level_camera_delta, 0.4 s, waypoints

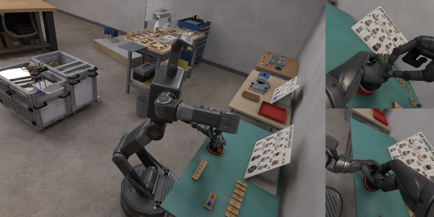R 473 890 1071, 0 100 1, 93 -1 37, 6, tips 16 44 120, 26 64 125, 6 67 125, -10 43 56, -22 42 51. L 512 942 1056, 12 9 -99, -99 0 -12, 50, tips 19 -20 127, 26 -86 128, 2 -83 130, -13 -118 118, -30 -109 99. Base. Camera 1840, 8 56 82, 99 -14 0

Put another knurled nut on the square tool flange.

R495505497499598501494t501510496i495485495m500485495r500500500l501500500 L503501504500500500485t501470494i498515500m500509499r500500500l499499499 B500500500
